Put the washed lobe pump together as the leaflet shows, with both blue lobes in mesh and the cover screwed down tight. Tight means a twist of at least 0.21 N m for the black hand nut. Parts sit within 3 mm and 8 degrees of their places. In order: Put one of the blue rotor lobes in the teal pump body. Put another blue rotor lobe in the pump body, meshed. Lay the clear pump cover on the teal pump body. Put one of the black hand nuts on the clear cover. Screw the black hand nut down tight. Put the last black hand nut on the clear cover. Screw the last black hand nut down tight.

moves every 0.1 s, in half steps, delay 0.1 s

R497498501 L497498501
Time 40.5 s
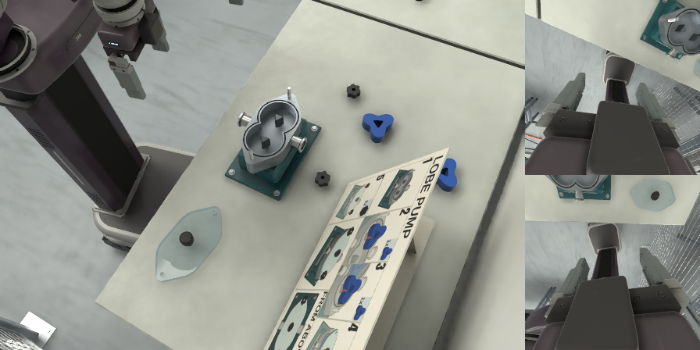C562 R439655384500600500471500404094e394545390 L476668449500600500471500404094e438556466

B501501497
B503503490
B505507479
B508510468
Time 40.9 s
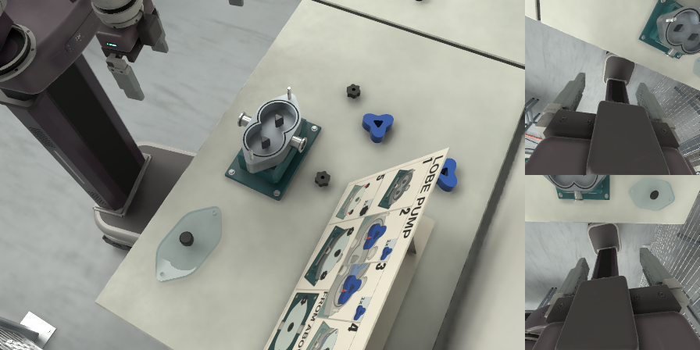C562 R438655384500600500470500405094e394545390 L477668448500600500470500405094e439556466

B512513458
B515516449
B516519440
L502500501 B518521433
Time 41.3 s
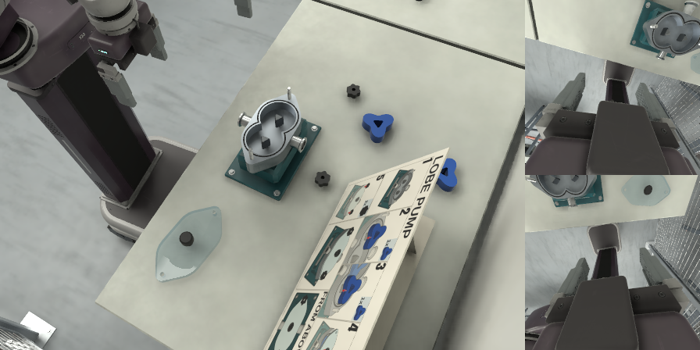C562 R437655380500600500457500410094e393545392 L484668438500600500457500410094e447556462

B521522426
B522523422
B522524420
B523525418
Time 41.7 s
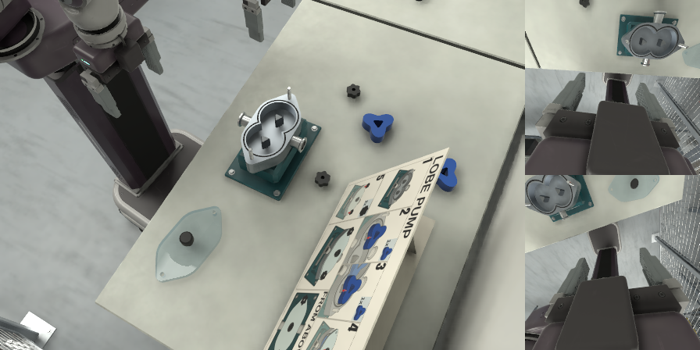C562 R433655374500600500439500421094e393545395 L491668420500600500439500421094e460556452

B524526417
B523525418
B522524421
B521522426
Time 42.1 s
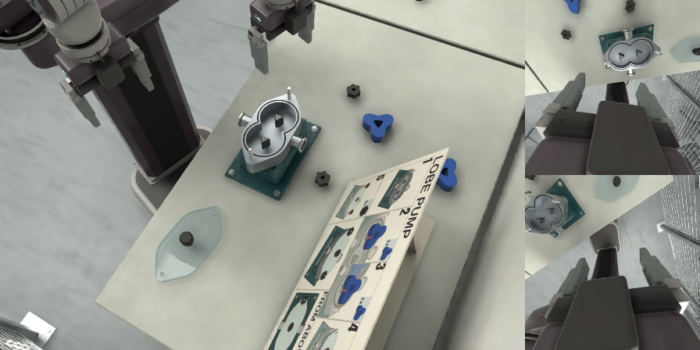C562 R428655368500600500422500438094e394545398 L496668399500600500422500438094e473556438

B519521431
B517519439
B515517447
B512514456
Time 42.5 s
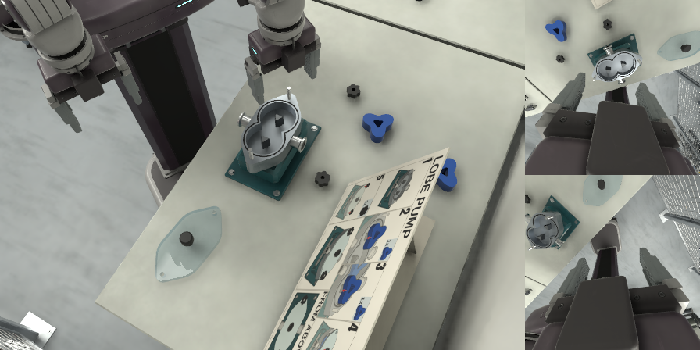C562 R423655365500600500412500452094e395545401 L495668384500600500412500452094e480556423

B509511466
B506507475
B504504487
hold
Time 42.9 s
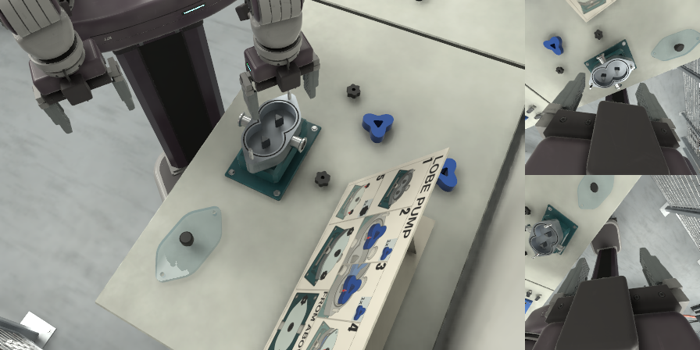C562 R420655363500600500407500462094e396545402 L494668374500600500407500462094e483556416

hold
hold
L504502505
L509508508
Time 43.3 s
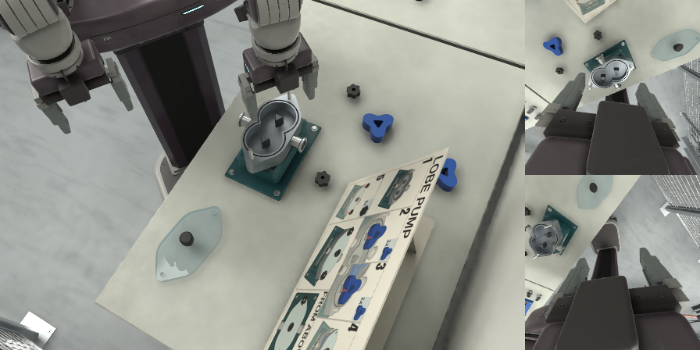C562 R420655363500600500407500462094e396545402 L494668374500600500407500462094e483556415

L520514514
L531522518
L543530525
L552538530500498500496
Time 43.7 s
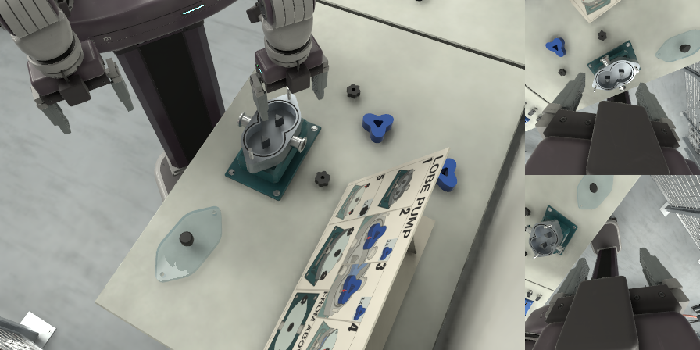C562 R420655363500600500407500462094e396545402 L499672377500600500407500462094e486557414

L563544535
L570552539499498497495
L573554541
L573554541
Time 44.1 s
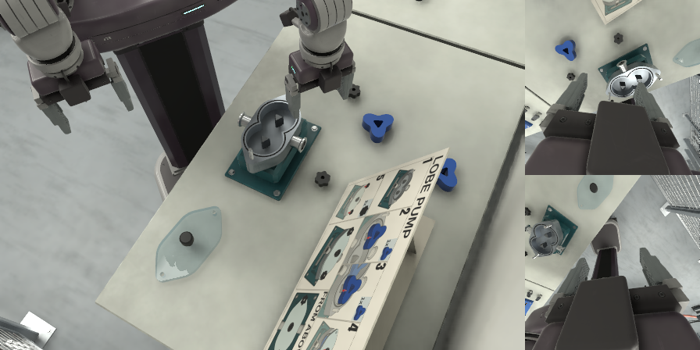C562 R420655363500600500407500462094e396545402 L512683384499600500408499461088e496562412

L575554542
L574554543501498498497
L574554543
L572556542499498497500
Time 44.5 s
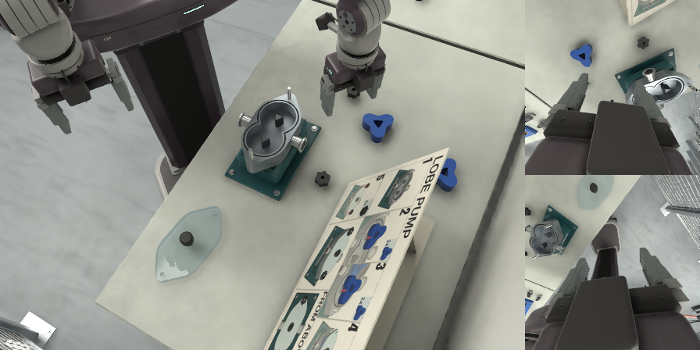C562 R420655363500600500407500462094e396545402 L528694392499600500408499460085e510571411

L569560540
L565564540499498497497
L552566530
L538564522
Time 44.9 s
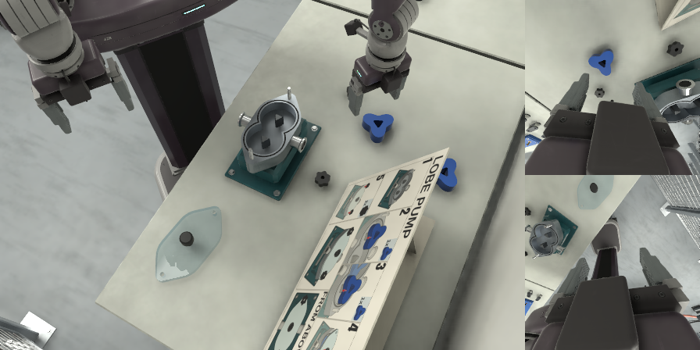C562 R420655363500600500407500462094e396545402 L542708401499600500409499459082e523582414

L524556514
L515544511
L508530507
L504516505
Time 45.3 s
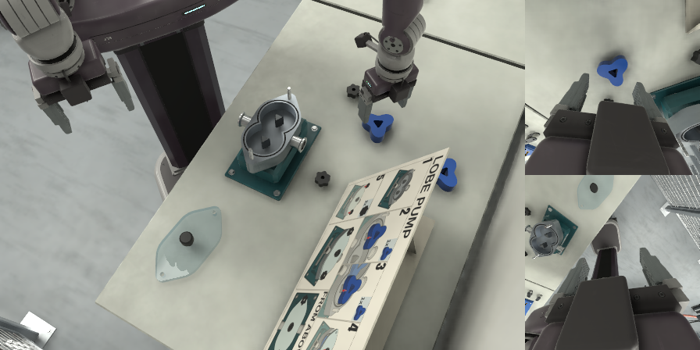C562 R420655363500600500407500462094e396545402 L547719403499600500409499459082e531594414

L501506503
hold
hold
hold
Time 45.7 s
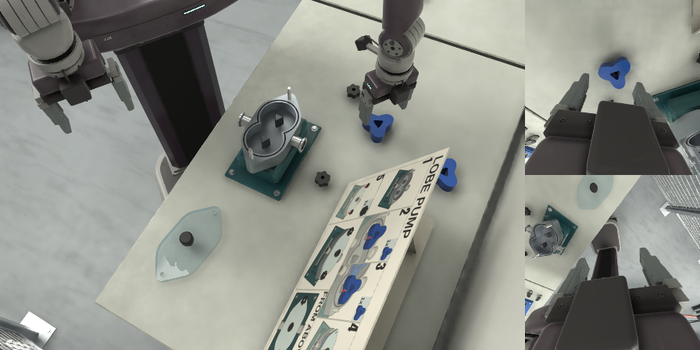C562 R420655363500600500407500462094e396545402 L547721404500600500409500459082e532596414

hold
hold
L497496501
hold
L497496501
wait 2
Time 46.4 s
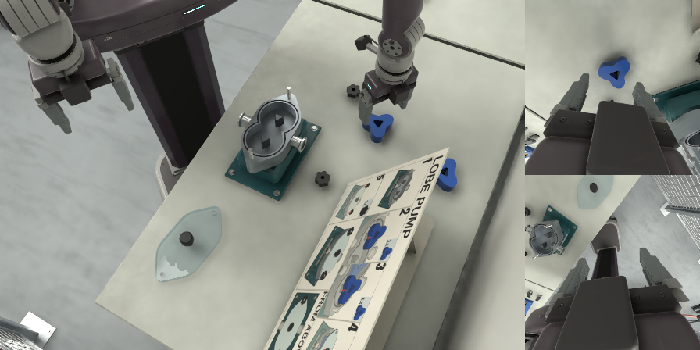C562 R420655363500600500407500462094e396545402 L547721403500600500409500459082e531596414

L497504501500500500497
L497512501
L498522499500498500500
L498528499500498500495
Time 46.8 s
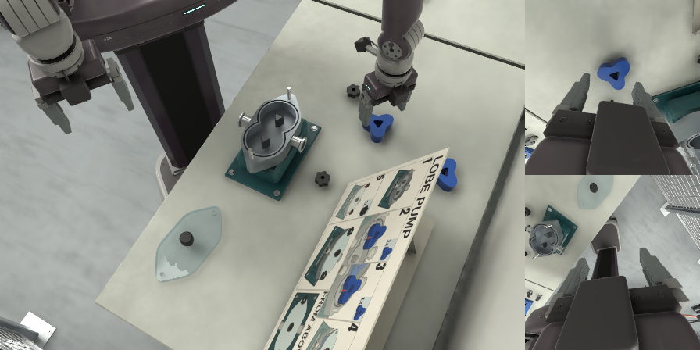C562 R420655363500600500407500462094e396545402 L547722403500600500409500459079e532597414

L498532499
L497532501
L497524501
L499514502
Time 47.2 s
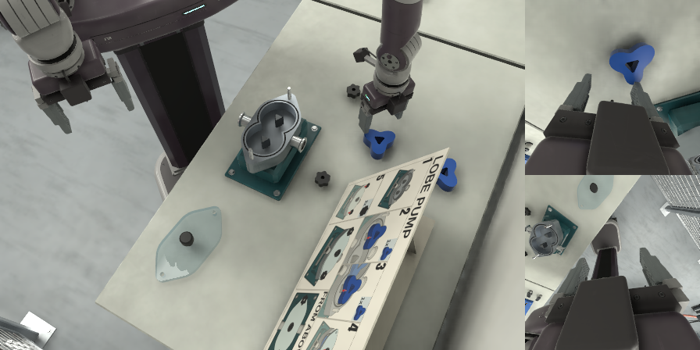C562 R420655363500600500407500462094e396545402 L547729403499600500409500459074e533604413

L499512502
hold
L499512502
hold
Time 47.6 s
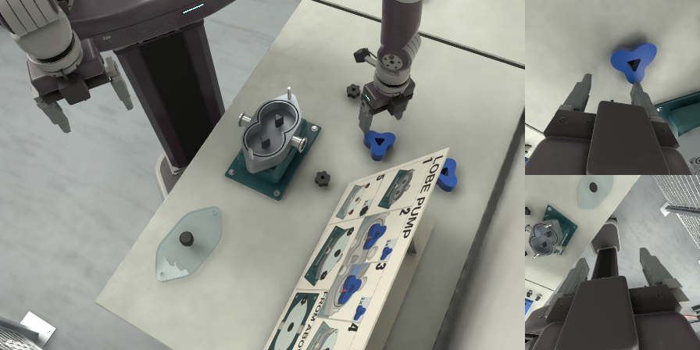C562 R420655363500600500407500462094e396545402 L547729403499600499409498459073e534605413

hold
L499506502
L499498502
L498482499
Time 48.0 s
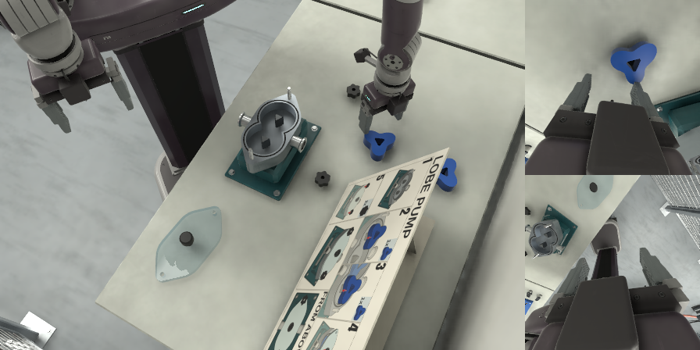C562 R420655363500600500407500462094e396545402 L547729403499600499409498459074e534605413

L498466496502502497503
L497468482502504497500
L493484468501508498500
L495496458501510498500
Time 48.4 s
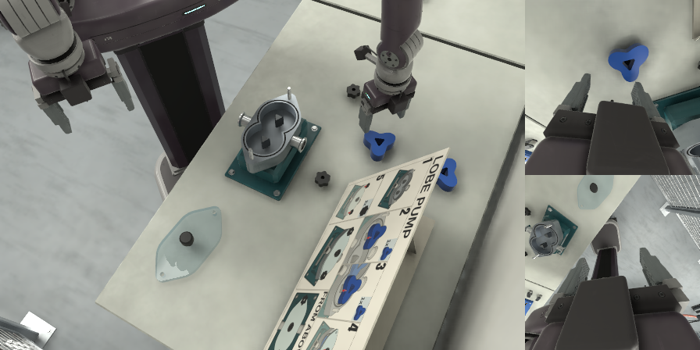C562 R420655363500600500407500462094e396545402 L547725400501600500408501461077e531600412

L495502458501510498500
L499504467500506500500
L498502480500504500500
hold
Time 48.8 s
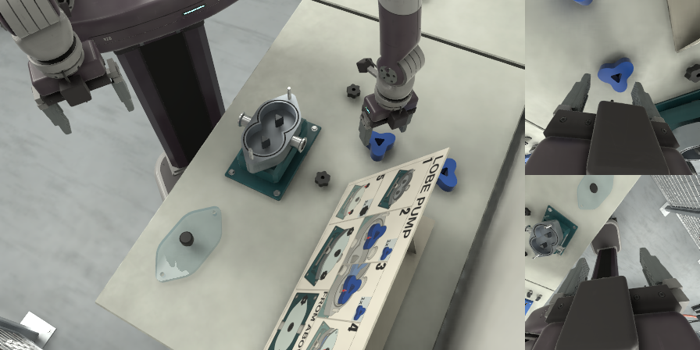C562 R420655363500600500407500462094e396545402 L547725392501600501406501466077e529602407

hold
hold
hold
L498500499
L498504499
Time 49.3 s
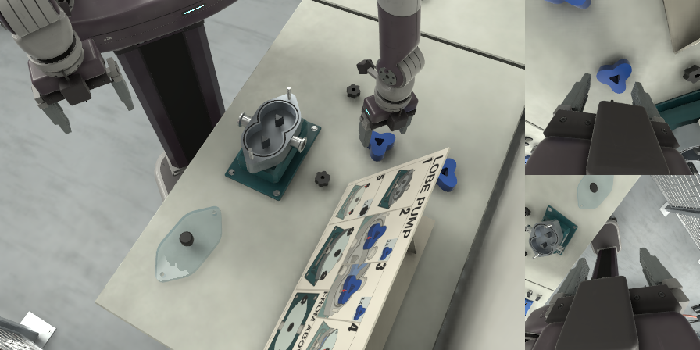C562 R420655363500600500407500462094e396545402 L547725391501600501406501467077e528602406

L499508502
L499510502
L499510502
L497508501499500502500
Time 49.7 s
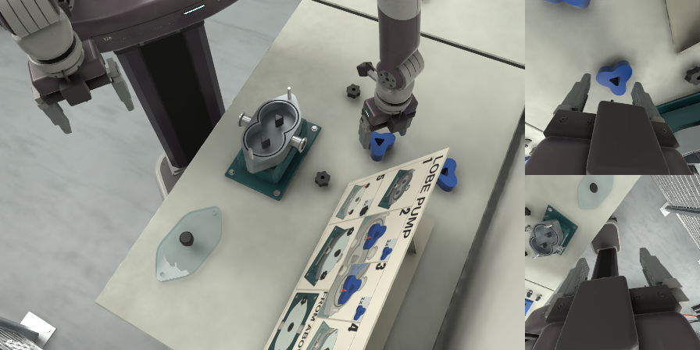C562 R420655363500600500407500462094e396545402 L547727391501600501406501467077e529604406

L497510501
L497510501
L497510501
L497508501
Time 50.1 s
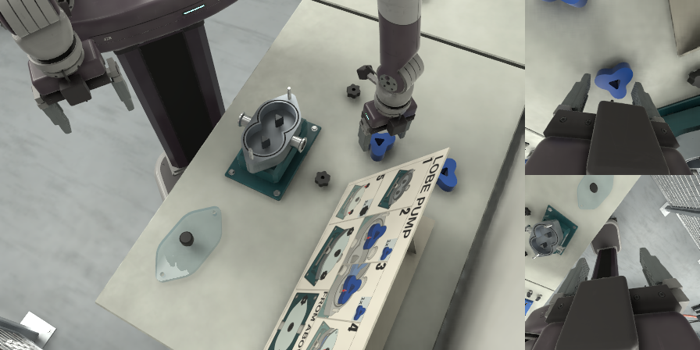C562 R420655363500600500407500462094e396545402 L547730391500600501406500467077e529606406

L499510502
L499508502497500501500
hold
hold
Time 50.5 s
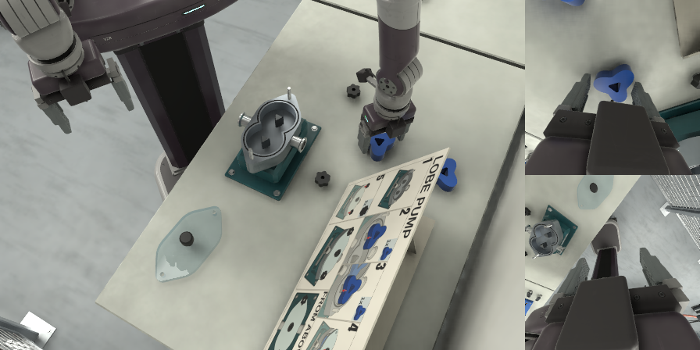C562 R420655363500600500407500462094e396545402 L547732391500600500406500467077e530608406

hold
L497498501501500498460
L497498501501500498460
L497498501500500500460
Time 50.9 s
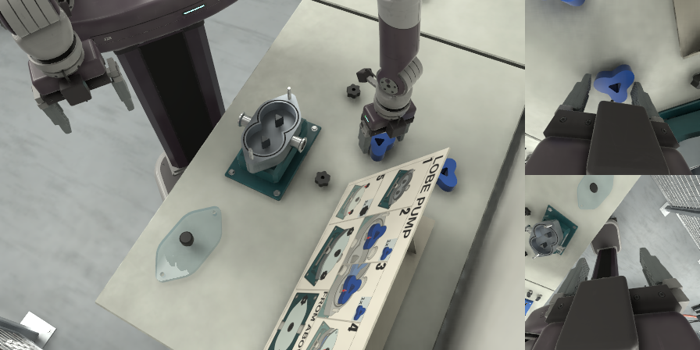C562 R420655363500600500407500462094e396545402 L547732391500600500406500467062e530608406

L497498501500500500490
L499498502500500500490
L499498502500500500490
hold
